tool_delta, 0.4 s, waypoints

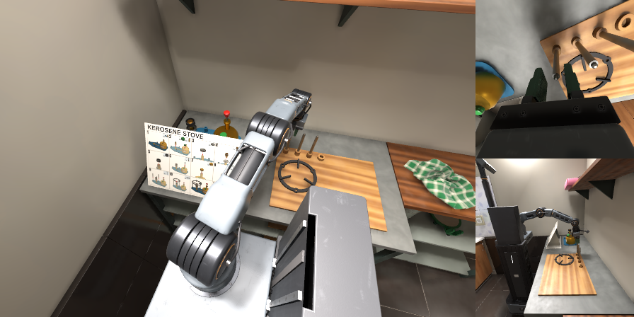R 252 666 686, 6 99 12, 90 0 -43, 32. Base. Head -75 52. Camera 836, 0 79 61, 100 0 0

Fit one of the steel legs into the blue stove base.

R497499535500500500500 B500500500 E500500
